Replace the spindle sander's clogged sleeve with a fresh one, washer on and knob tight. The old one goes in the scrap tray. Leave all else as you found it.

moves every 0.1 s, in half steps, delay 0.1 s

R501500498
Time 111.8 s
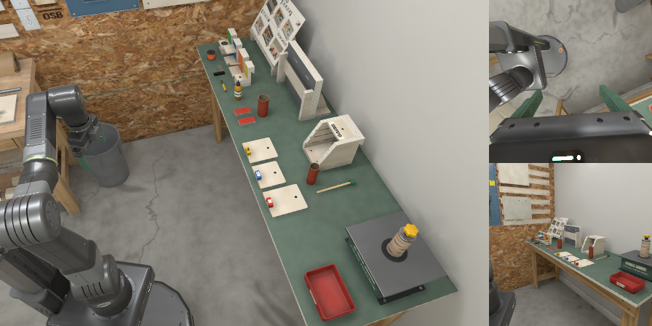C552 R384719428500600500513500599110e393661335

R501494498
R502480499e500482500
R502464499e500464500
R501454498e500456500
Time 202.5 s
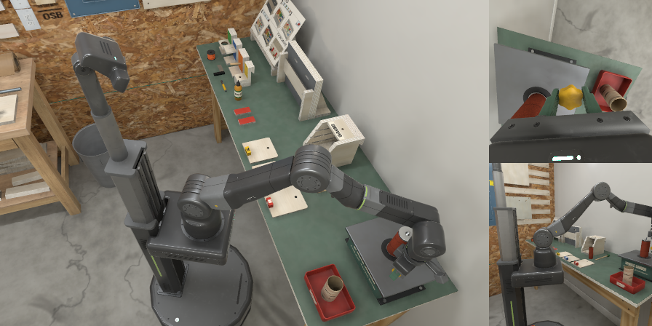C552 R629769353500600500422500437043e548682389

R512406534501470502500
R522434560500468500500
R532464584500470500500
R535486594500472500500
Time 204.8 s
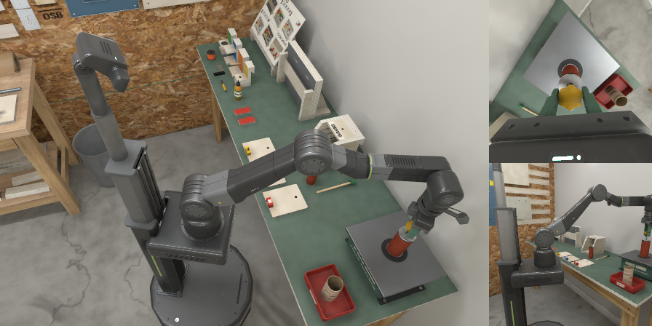C552 R640753381500600500456500410043e551684404

R498512501
R496506501
hold
hold
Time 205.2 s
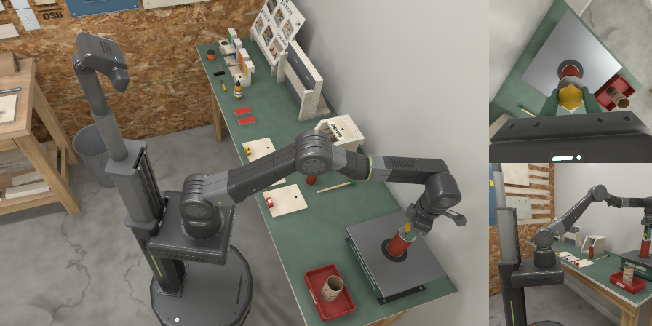C552 R640756381500600500456500410043e551684404

R498506499
R498514499502506499500
R498512501502544499500
R496506501500586500500
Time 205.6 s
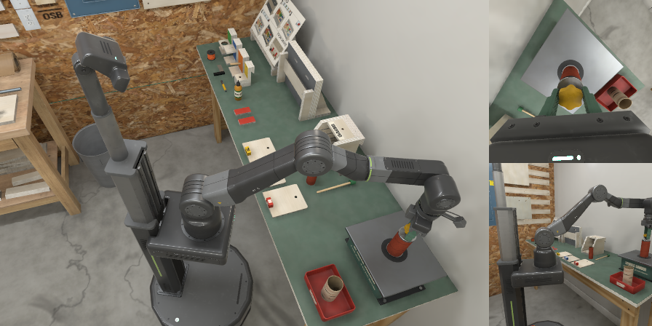C552 R641757381500600500451500413043e551684404

R496506501500606500500
R496506501500610500500
R496506501500610500500
R496506501500610500500
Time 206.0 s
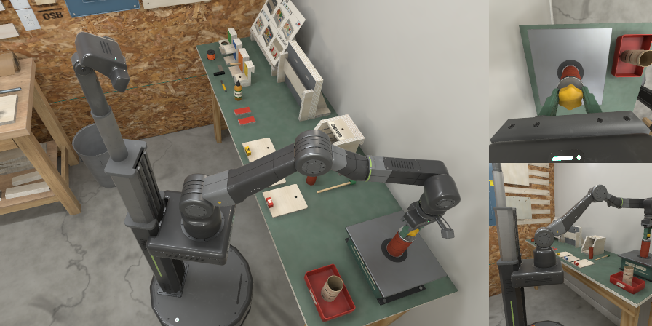C552 R641757381500600500402500482043e551684404

R496506501500610500500
R496504501500610500500
R496504501500610500500
R496504501500610500500
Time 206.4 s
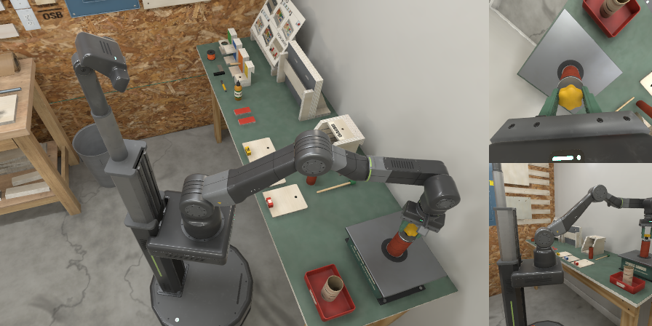C552 R641757381500600500420500560043e551684404

R496504501500610500500
R496504501500610500500
R496504501500610500500
R496504501500610500500
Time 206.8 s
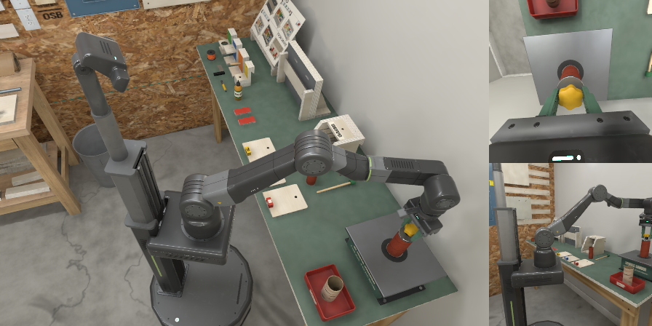C552 R640757381500600500489500599043e551684404

R496504501500610500500
R496504501500610500500
R496504501500610500500
R496504501500610500500
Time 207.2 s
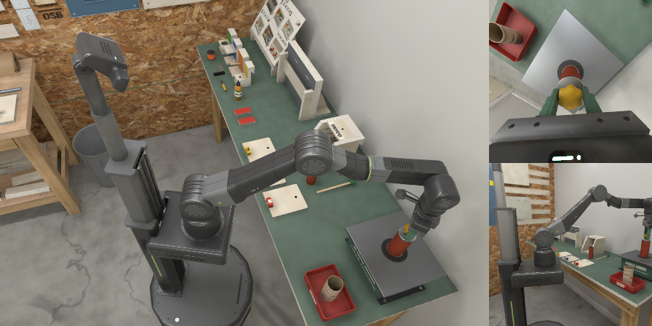C552 R640757381500600500557500582043e551684404

R496504501500610500500
R496504501500610500500
R496504501500610500500
R496504501500610500500
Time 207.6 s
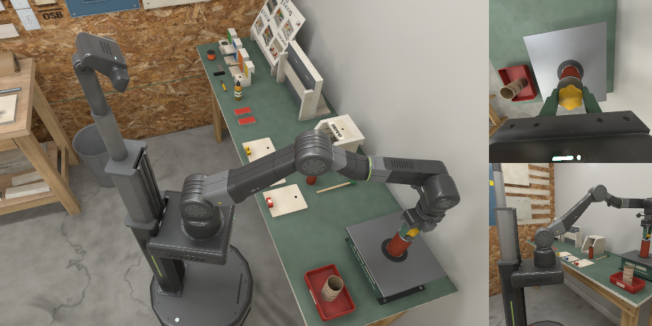C552 R641757381500600500600500504043e551684404

R496504499500610500500
R496504499500610500500
R496504499500610500500
R496504501500610500500
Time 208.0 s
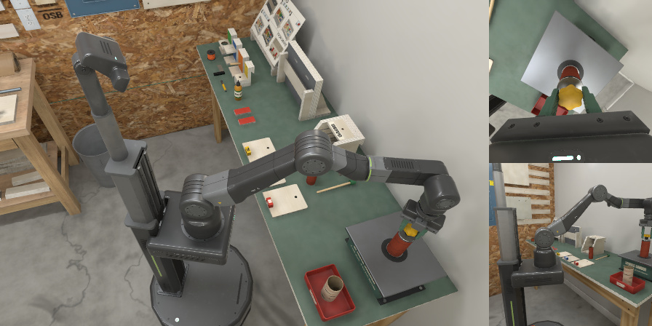C552 R641757381500600500578500438043e551684404

R496504501500610500500
R496504501500602500514
R496504501500564500508
R496504501500524500500
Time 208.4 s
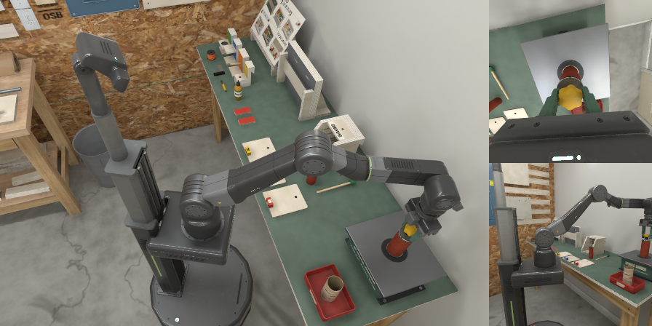C552 R641757381500600500515500401043e551684404

hold
hold
hold
R498496499500492500500
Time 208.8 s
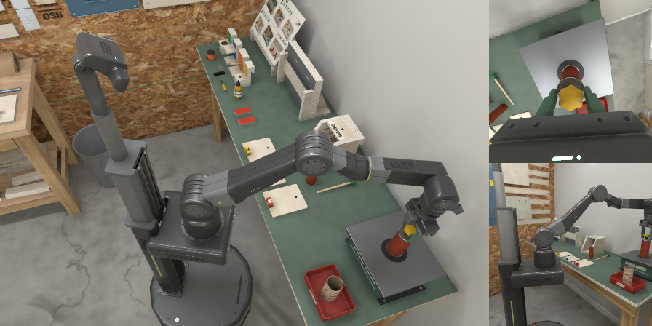C552 R640758381500600500510500401051e551684404

R498496499500454500500
R498498501500414500500
R498498501500396500500
R498498501500392500500
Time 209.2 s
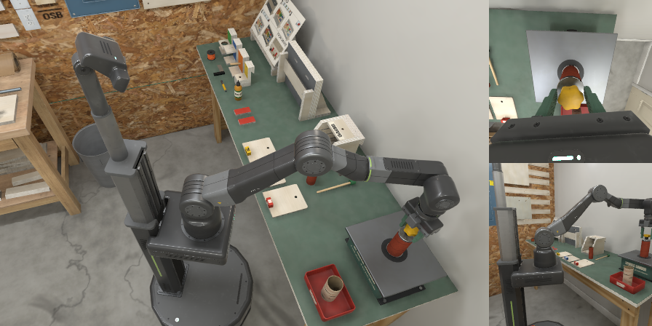C552 R640758381500600500560500420051e551684404

R498498499502390499500
R498498501502390499500
R498498501499392498500
R498498501499392498500
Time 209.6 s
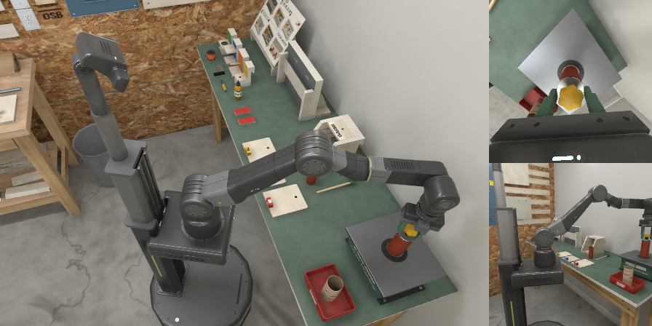C552 R640758381500600500598500479051e551684403

R496498501500390500500
R496498499500390500500
R498498501500392500500
R498498499500392500500
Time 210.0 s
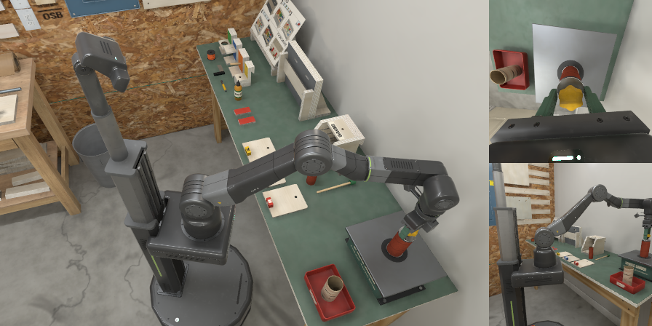C552 R640757381500600500582499558051e551684404

R498500501500390500500
R498498501500390500500
R498498501500392500500
R498498499499392498500
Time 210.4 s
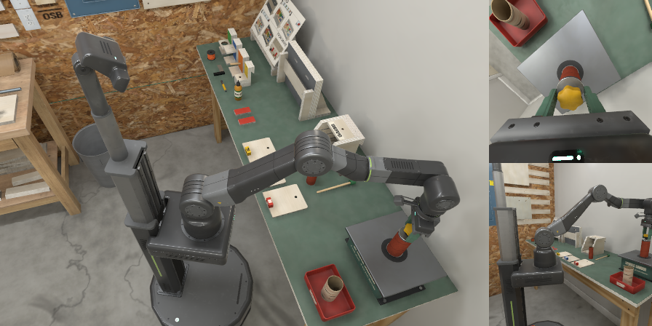C552 R640757381500600501513499599051e551684403

R498498499499392498500
R498496501498390501500
R498498501498390501500
R498498501500392500500
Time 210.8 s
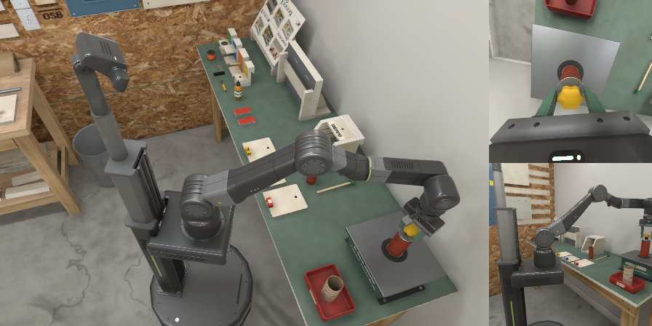C552 R640757381500600500436500577051e551684404

R496498499500392500500
R496498501500390500500
R498498501500390500500
R498498501500392500500
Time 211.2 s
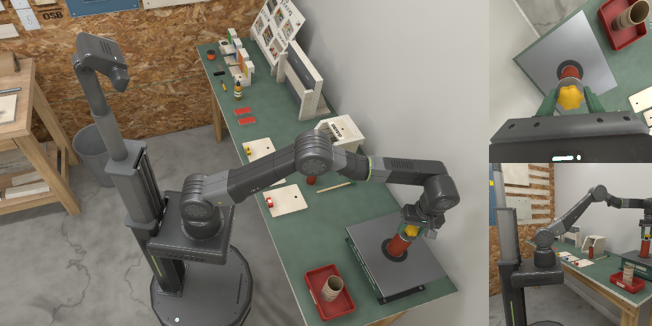C552 R640757381500600500400500506051e551684404

R498498501500392500500
R498496501501390498500
R498498501501390498500
R498498499500400500500
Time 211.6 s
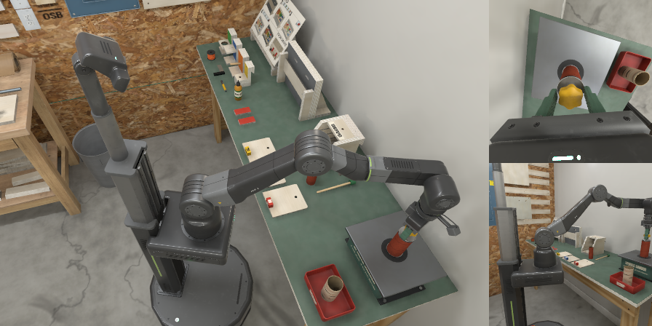C552 R640757381500600500435501424051e551684404

R498498499498438501500
R498498501500478500500
hold
R498498501500500500487
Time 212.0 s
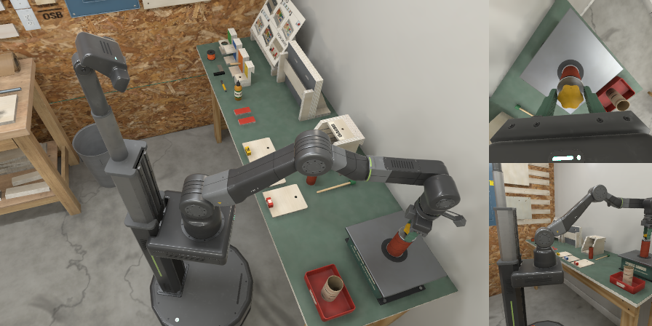C552 R640757381500600500459500409051e551684404

hold
hold
hold
hold
hold
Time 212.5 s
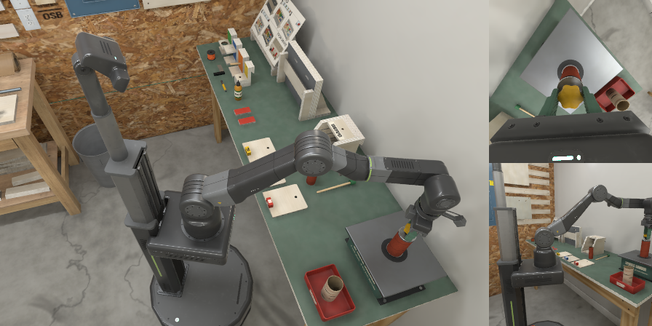C552 R640757381500600500459500409043e551684404

hold
R496500501500500500492
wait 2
R498500501500544500500
R498500501500588500500
R498500501500602500500
R498500501500602500500
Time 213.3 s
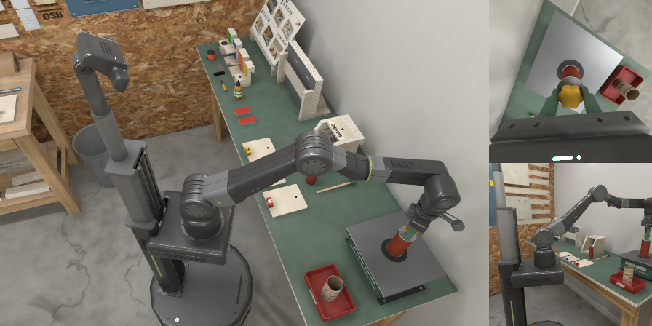C552 R640757381500600500425500433043e551684404

R496500501500604500500
R496500501500604500500
R496500499500604500500
R496500499500604500500
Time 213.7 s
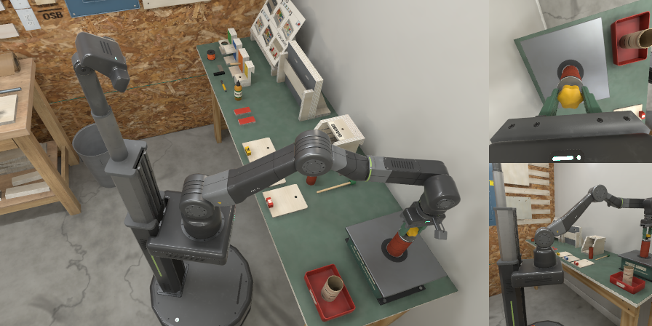C552 R641757381500600500400500505043e551684404

R496500499500604500500
R496500501500604500500
R496500501500604500500
R496500501500604500500
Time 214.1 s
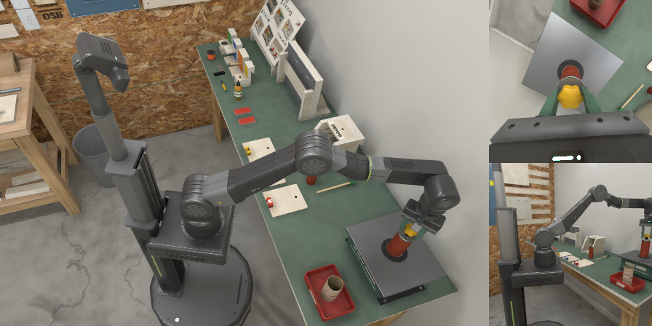C552 R641757381500600500433500574043e551684404

R496500499500604500500
R496500499500604500500
R496500499500604500500
R496500501500604500500
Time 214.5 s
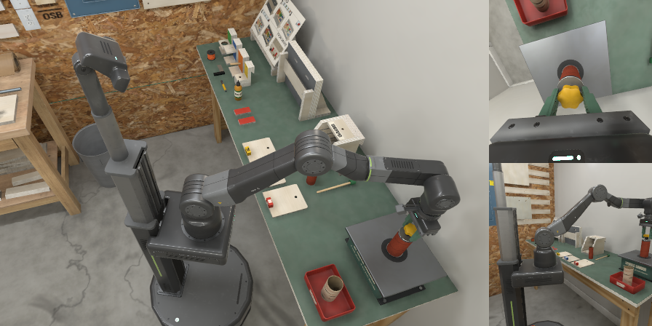C552 R641757381500600500505500600043e551684404

R496500501500604500500
R496500501500604500500
R496500501500604500500
R496500501500604500500
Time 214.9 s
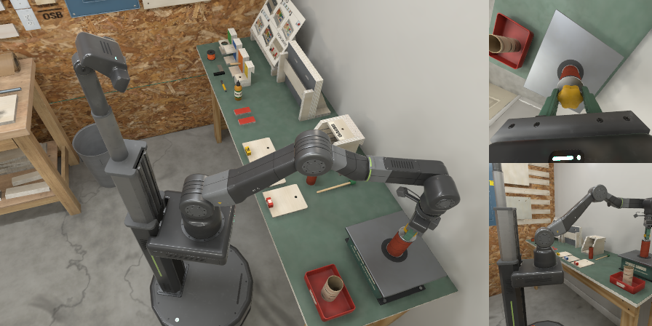C552 R641757381500600500574500567043e551684404

R496500501500604500500
R496500501500604500500
R496500501500604500500
R496500501500604500500
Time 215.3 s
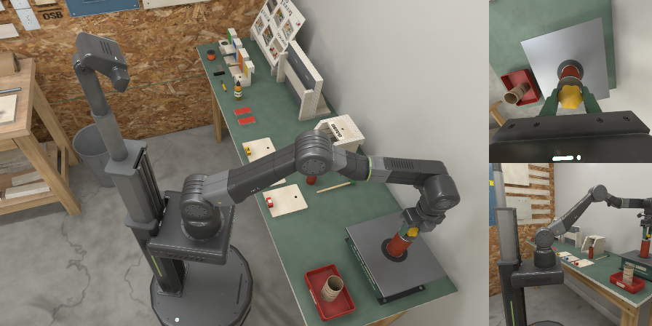C552 R641757381500600500600500505043e551684404

R496500501502604499500
R496500501500598500514
R496500501500562500508
hold
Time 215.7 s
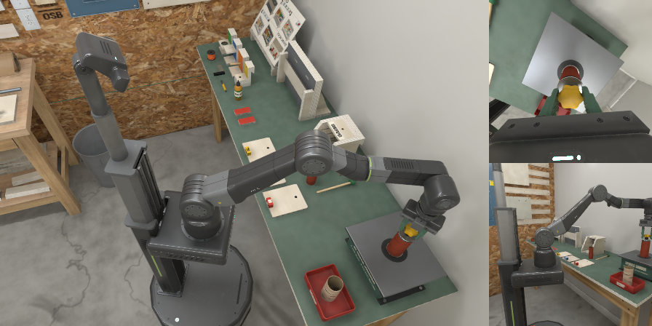C552 R641757381500600500575500434043e551684404

hold
R498498501500492500500
R498498501500456500500
R498498501500418500500
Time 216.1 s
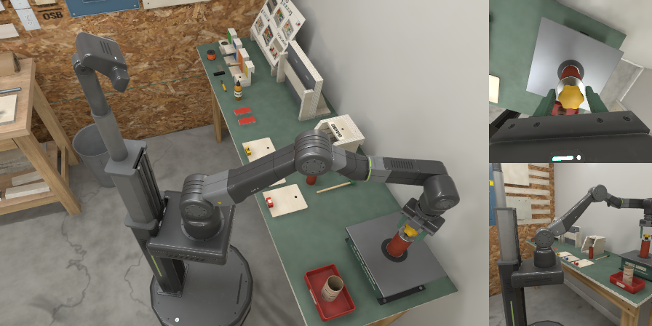C552 R640757381500600500573500432057e551684404

R498498499500400500504
R498498499500396500500
R498498501500396500500
R498498501500396500500
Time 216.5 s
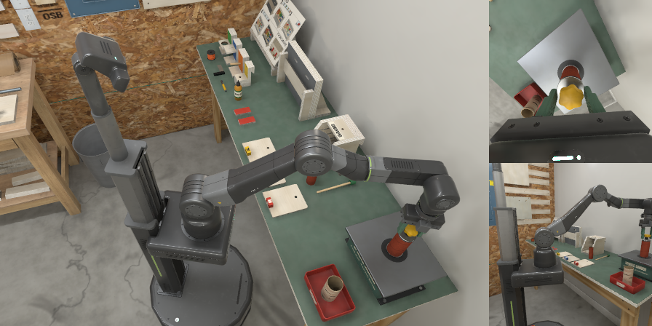C552 R640757381500600500600500490051e551684404

R498498501500396500500
R498498499500396500500
R498498499500396500500
R498500501500396500500
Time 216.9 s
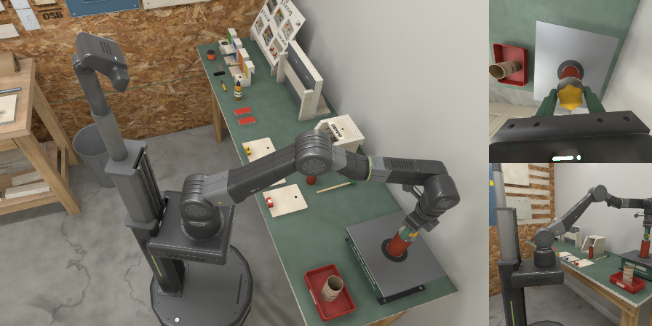C552 R640757381500600500577500563051e551684404

R498500501500396500500
R496498501500396500500
R496498501500396500500
R498498501500396500500
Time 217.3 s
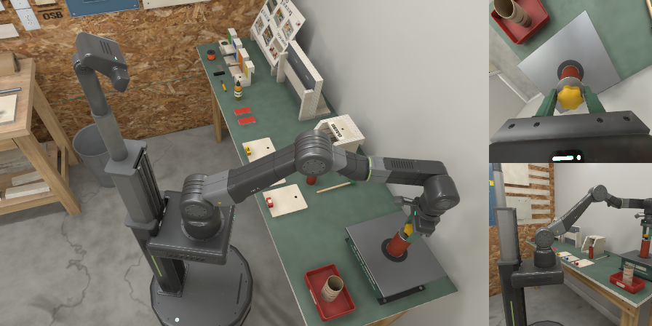C552 R640757381500600500500500600051e551684404

R498500501500398500500
R498498499500398500500
R498498499500396500500
R498498501500396500500
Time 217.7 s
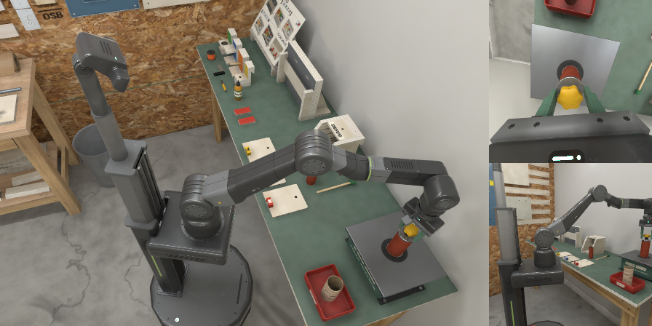C552 R640757381500600500437500578051e551684404

R498498501500396500500
R498498501499396498500
R498498499499396498500
R496498501500396500500
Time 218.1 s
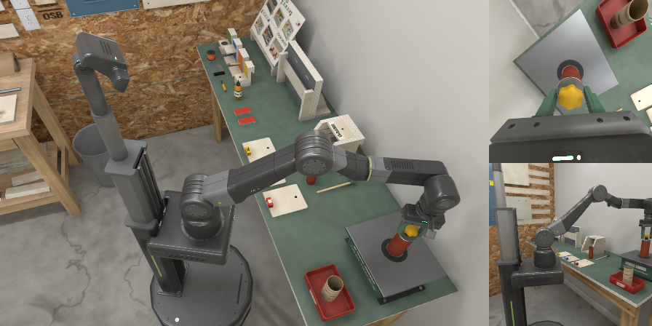C552 R640757381500600500401500510051e551684404

R498498501500396500500
R498498501500396500500
R498498499500396500500
R498498501500404500500
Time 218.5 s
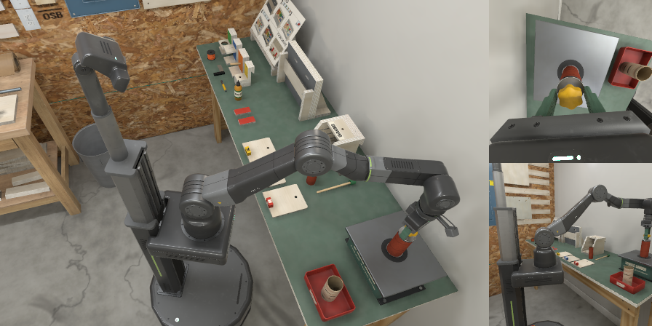C552 R640757381500600500422500437051e551684404

R498498501500440500500
R498498501500478500500
hold
R496500499499500498487
